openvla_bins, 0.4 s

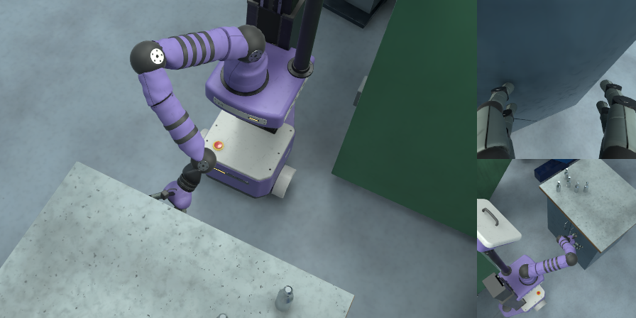R -244 192 1888, -57 75 35, -68 -66 32, 126, tips 18 -72 147, 18 74 146, -18 74 147, -18 -74 147. Camera 2508, 4 -47 -88

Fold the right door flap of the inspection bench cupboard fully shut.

135 115 134 130 131 124 255 128 128 128 128 128 128 128 128 128 128 128 128
